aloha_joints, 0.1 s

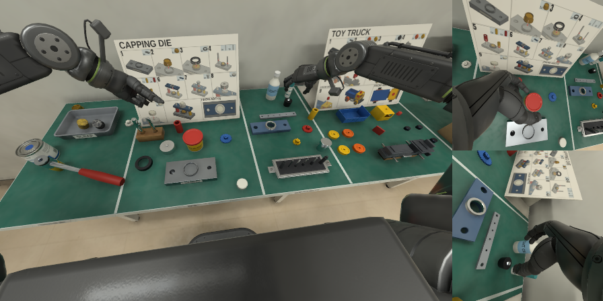R joints 111 66 -117 92 107 -39 -50, 596 -341 129, 37 -21 -91, 50 87 0, 53, tips 13 7 105, 20 72 105, 5 72 105, -8 34 56, -18 32 50. L joints 113 58 -105 107 116 -57 84, 493 130 211, -30 -78 -55, -76 -15 63, 30, tips 12 -9 104, 13 -68 105, 5 -36 62, -8 -34 55, -18 -33 50. Torso joints 581. Base. Camera 123 -10 489, 54 -7 -84, -13 -99 0
[1.964, 1.017, -1.840, 1.875, 2.020, -1.000, 1.463, 0.38, 0.012, -0.009, 0.104, 0.013, -0.068, 0.105, 0.005, -0.036, 0.062, -0.008, -0.034, 0.055, -0.018, -0.033, 0.050, 1.937, 1.151, -2.046, 1.598, 1.866, -0.674, -0.877, 0.66, 0.013, 0.007, 0.105, 0.020, 0.072, 0.105, 0.005, 0.072, 0.105, -0.008, 0.034, 0.056, -0.018, 0.032, 0.050, 0.581, 0.000, 0.000, 0.000]

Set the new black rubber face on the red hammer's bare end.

[1.964, 1.017, -1.840, 1.875, 2.020, -1.000, 1.463, 0.38, 0.012, -0.009, 0.104, 0.013, -0.069, 0.105, 0.005, -0.036, 0.062, -0.008, -0.034, 0.055, -0.018, -0.033, 0.049, 1.856, 1.105, -2.026, 1.504, 1.922, -0.635, -0.961, 0.64, 0.013, 0.008, 0.105, 0.020, 0.071, 0.105, 0.005, 0.072, 0.105, -0.008, 0.034, 0.056, -0.017, 0.032, 0.050, 0.581, 0.000, 0.000, 0.000]
